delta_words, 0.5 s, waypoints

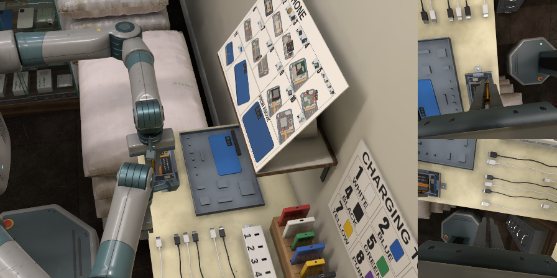R -121 1107 547, 0 100 0, 21 0 -98, 8. L -114 1157 779, 0 100 0, -97 0 -25, 10. Base. Camera 1219, 4 79 62, 100 -5 0

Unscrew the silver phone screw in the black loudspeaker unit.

R right 0 tipaway 0 open 1 L right 0 cw 72 close 10 B500500500
